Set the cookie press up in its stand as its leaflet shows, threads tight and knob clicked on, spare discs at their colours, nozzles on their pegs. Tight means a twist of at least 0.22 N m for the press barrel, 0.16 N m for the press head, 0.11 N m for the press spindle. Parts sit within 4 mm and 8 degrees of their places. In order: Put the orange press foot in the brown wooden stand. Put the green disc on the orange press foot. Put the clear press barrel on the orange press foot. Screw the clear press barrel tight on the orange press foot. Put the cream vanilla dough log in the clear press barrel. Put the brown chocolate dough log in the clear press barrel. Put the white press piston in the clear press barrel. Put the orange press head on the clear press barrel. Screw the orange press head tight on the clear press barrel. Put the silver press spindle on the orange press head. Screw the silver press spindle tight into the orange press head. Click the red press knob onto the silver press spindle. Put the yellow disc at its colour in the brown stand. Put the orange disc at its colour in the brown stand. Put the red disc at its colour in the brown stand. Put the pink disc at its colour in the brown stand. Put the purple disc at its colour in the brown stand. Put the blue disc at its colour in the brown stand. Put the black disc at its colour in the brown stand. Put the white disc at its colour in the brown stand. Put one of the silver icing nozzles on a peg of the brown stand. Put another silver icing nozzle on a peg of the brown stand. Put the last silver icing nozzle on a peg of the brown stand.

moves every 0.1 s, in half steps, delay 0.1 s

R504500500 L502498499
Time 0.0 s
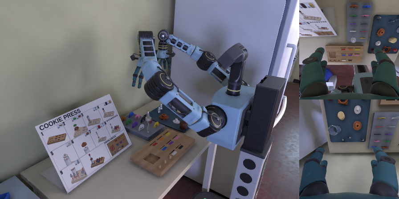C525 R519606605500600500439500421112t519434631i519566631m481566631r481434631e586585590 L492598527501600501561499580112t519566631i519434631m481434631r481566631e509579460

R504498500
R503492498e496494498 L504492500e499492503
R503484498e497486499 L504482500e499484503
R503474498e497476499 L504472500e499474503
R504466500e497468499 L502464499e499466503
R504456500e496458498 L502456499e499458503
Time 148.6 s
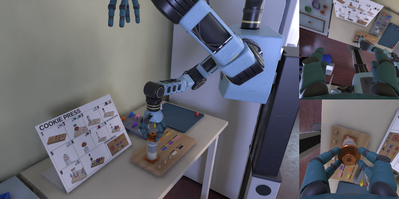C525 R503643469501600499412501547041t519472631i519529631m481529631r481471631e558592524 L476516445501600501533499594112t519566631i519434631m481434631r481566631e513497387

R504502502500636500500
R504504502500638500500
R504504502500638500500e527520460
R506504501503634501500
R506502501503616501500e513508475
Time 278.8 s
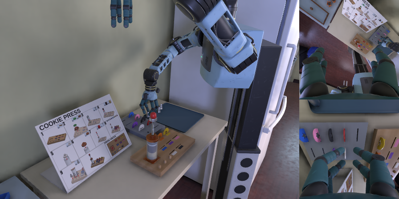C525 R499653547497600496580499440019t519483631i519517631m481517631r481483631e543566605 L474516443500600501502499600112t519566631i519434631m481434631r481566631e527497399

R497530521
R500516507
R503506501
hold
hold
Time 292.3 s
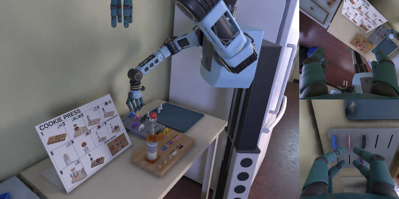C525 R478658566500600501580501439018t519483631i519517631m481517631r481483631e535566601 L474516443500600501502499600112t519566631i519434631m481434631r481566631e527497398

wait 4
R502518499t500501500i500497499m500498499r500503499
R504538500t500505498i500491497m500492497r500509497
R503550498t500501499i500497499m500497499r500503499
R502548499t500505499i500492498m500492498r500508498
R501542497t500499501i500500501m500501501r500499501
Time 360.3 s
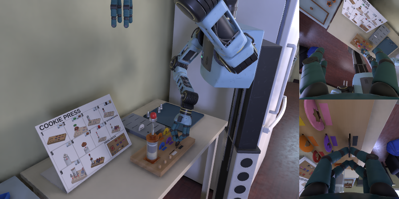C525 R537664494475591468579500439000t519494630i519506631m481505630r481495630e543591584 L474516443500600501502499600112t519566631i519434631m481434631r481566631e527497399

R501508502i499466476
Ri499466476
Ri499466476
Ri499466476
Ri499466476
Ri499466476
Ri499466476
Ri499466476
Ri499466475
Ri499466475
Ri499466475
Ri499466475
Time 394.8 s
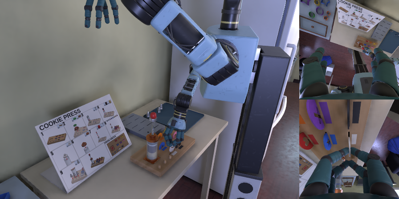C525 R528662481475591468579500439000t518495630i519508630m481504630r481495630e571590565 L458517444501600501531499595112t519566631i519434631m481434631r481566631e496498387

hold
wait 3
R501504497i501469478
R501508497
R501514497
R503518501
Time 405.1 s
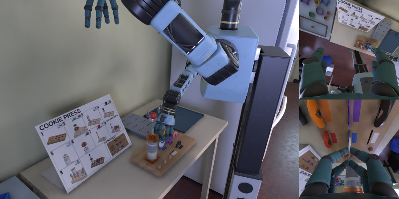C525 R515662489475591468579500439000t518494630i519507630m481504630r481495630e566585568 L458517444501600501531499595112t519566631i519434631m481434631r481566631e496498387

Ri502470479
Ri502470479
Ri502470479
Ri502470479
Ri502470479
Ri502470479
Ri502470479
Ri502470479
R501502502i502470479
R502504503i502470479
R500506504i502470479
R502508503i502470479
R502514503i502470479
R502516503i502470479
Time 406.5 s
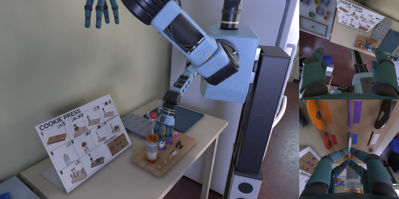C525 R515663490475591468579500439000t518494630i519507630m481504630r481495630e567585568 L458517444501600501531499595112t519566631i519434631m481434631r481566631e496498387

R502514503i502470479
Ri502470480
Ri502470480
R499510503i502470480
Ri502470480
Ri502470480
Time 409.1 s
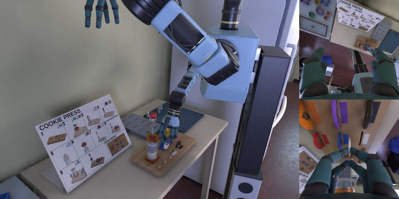C525 R521662486475591468579500439000t518494630i519507630m481504630r481495630e569587567 L458517444501600501531499595112t519566631i519434631m481434631r481566631e496498387

Ri503470480
Ri503470480
Ri503470480
Ri503470480
Ri503470480
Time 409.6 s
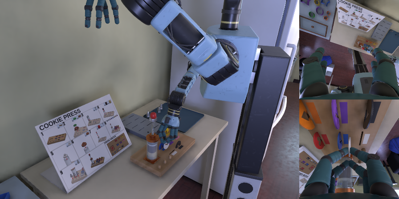C525 R521662486475591468579500439000t518494630i519507630m481504630r481495630e569587567 L458517444501600501531499595112t519566631i519434631m481434631r481566631e496498387

Ri503470480
Ri503470480
Ri503470480
Ri503470480
R503498498t499519489i503470480
R512496490i503470480
R523492481i503470480
R531490474i503470480
R533490474i503470480
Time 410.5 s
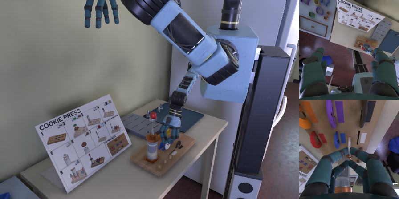C525 R523661484475591468579500439000t518494630i519507630m481504630r481495630e569587567 L458517444501600501531499595112t519566631i519434631m481434631r481566631e496498387

R527498479i503470480
R519508488i503470480
R510510494i502470480
Ri502470480
Ri502470480
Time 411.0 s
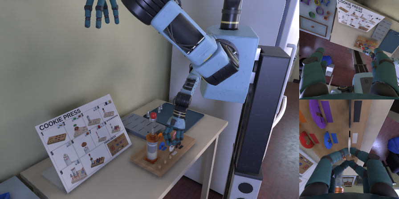C525 R527662481475591468579500439000t518494630i519507630m481504630r481495630e571589565 L458517444501600501531499595112t519566631i519434631m481434631r481566631e496498387

Ri502470480
Ri502470480
Rt501519489i502470480
Ri502470480
Ri502470480
Rt500519489i502470480
Ri502470480
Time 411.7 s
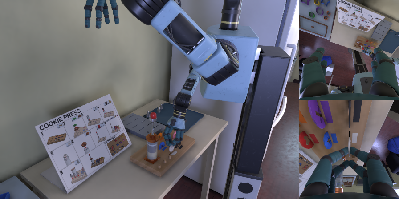C525 R527662481475591468579500439000t518494630i519507630m481504630r481495630e571590565 L458517444501600501531499595112t519566631i519434631m481434631r481566631e496498387

Ri502470480
Ri502470480
Ri502470480
Ri502470480
Ri502470480
R503500501i502470480
R504504500502504503500i502470480
R506506499506508506500i502471480
R506506499506508506500i502471480
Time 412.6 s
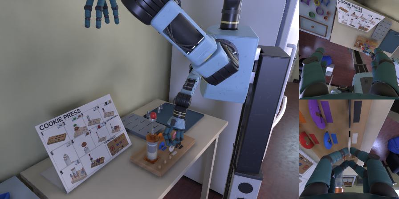C525 R527662481475591468579501439000t518494630i519507630m481504630r481495630e571590565 L458517444501600501531499595112t519566631i519434631m481434631r481566631e496498387

R506506499i502471480
Ri502470480
R503504501i502470480
R503510501i502471480
R502514499i502471480
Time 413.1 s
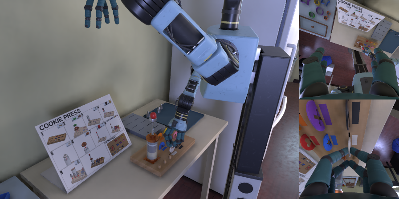C525 R528663481471591471577504436000t518494630i519507630m481504630r481495630e572591564 L458517444501600501531499595112t519566631i519434631m481434631r481566631e496498387

R502514499i502471480
Ri502471481
Ri502471481
Ri502472481
Ri502472481
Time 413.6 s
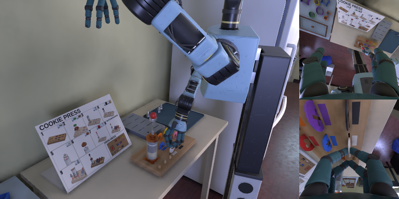C525 R528664481471591471577504436000t518494630i519507629m481504630r481495630e572591563 L458517444500600501531499595112t519566631i519434631m481434631r481566631e496498387

Ri502472482
Ri502472482
Ri502472482
Ri502472482
Ri502472482
Ri502472482
Ri502472482
Ri501472482
Ri501472482
Ri501472482
Ri501472482
R503504501i501472482
R503496501i501472482
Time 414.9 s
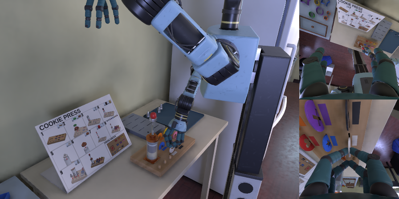C525 R528664481472592472577504436000t518494630i519507629m481504630r481495630e572592563 L458517444501600501531499595112t519566631i519434631m481434631r481566631e496498387

R503492501i501472482
R500490500i501471481
R501490502
hold
hold
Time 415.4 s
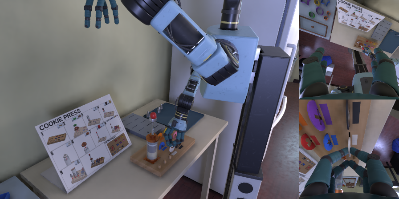C525 R528663481472592471577504436000t518494630i519507630m481504630r481495630e572591564 L458517444501600501531499595112t519566631i519434631m481434631r481566631e496498387

hold
hold
R502500499
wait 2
R501502497
R501508497
R501514497
R501518497
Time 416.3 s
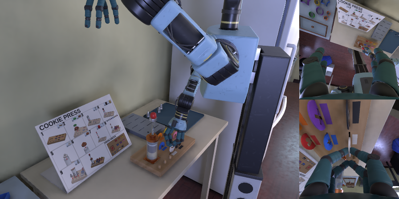C525 R528663481471591471577504436000t518494630i519507630m481504630r481495630e572591564 L458517444501600501531499595112t519566631i519434631m481434631r481566631e496498387

R501514497
hold
hold
hold
hold
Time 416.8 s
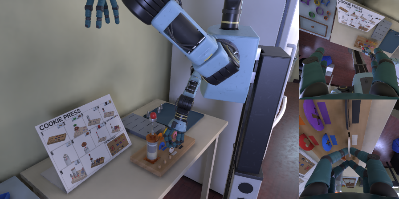C525 R527664480471591471577504436000t518494630i519507629m481504630r481495630e572592563 L458517444500600501531499595112t519566631i519434631m481434631r481566631e496498387

hold
hold
R503504501
R503496501
R502492499
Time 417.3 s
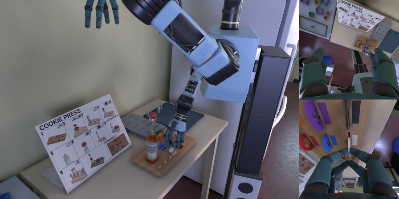C525 R528664480472592472577504436000t518494630i519507629m481504630r481495630e572592563 L458517444501600501531499595112t519566631i519434631m481434631r481566631e496498387

R499490498
R500492500
hold
R503498501
hold
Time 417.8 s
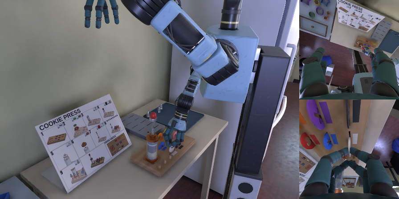C525 R527663480471591471577504436000t518494630i519507630m481504630r481495630e572591564 L458517444501600501531499595112t519566631i519434631m481434631r481566631e496498387

hold
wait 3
R503502501
R503506501
R504514502
R503516501
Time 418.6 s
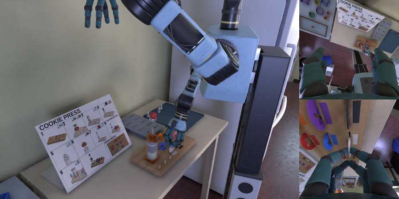C525 R527663481471591471577504436000t518494630i519507630m481504630r481495630e572591564 L458517444501600501531499595112t519566631i519434631m481434631r481566631e496498387

R503514501
hold
hold
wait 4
R500510500
R501520502
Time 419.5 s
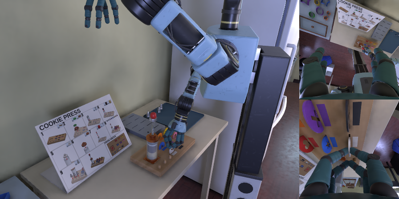C525 R528665481471591471577504436000t518494630i519507630m481504630r481495630e572592563 L458517444501600501531499595112t519566631i519434631m481434631r481566631e496498387

R503518501
R503510501
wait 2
Rt500515492i500478487m500478486r500522486
Rt500505497i500492496m500492496r500508496
Rt500499500i500501500m500501500r500499500
Rt500497500i500503500m500503500r500497500
Rt500495500i500505500m500505500r500495500
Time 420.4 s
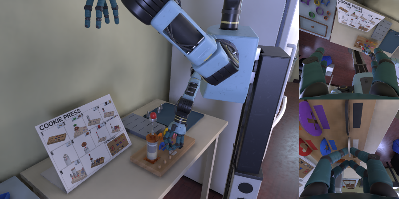C525 R527668481471591471577504436000t518493630i519508630m481505630r481493630e572592562 L458517444501600501531499595112t519566631i519434631m481434631r481566631e496498387

Rt500491500i500510500m500509500r500492500
R502500499t500491501i500509501m500509501r500492501
Rt500494501i500505501
R502496499i500501501
R503478501m500502500
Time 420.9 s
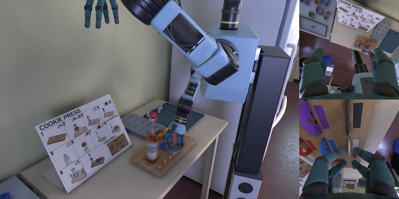C525 R527668481471591471577504436018t518483631i519517630m481515631r481485631e572592562 L458517444501600501531499595112t519566631i519434631m481434631r481566631e496498387

R501454502r500499500
R499426503
R495408508
R484404531499504498500
R472412557500510493500
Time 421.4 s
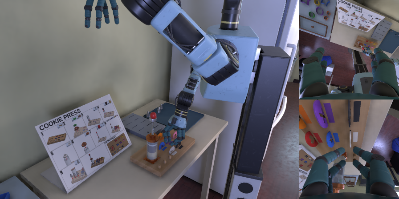C525 R527657482471591471577504436018t518483631i519517631m481517631r481483631e572589566 L458517444501600501531499595112t519566631i519434631m481434631r481566631e496498387

R459430585500524486500
R453450602502540477500
R452470615504554472500
R452484622506562468500
R454494626508568467500
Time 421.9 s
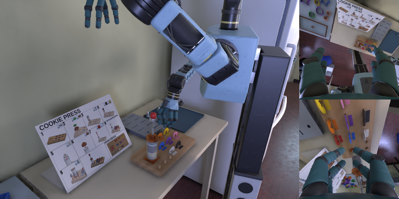C525 R519643500477595478562496421018t518483631i519517631m481517631r481483631e572578575 L458517444501600501531499595112t519566631i519434631m481434631r481566631e496498387

R456500626510572468500
R463506625512572471500
R470512625514568473500
R471518627514560477500
R472522629514552482500e489486505
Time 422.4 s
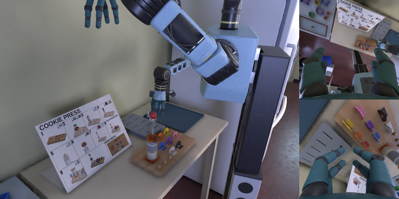C525 R510643527492599493512493401018t518483631i519517631m481517631r481483631e572572579 L458517444500600501531499595112t519566631i519434631m481434631r481566631e496498387

R472524629511534488500
R473524630507518496500
R479528629
R485532627
R490536624
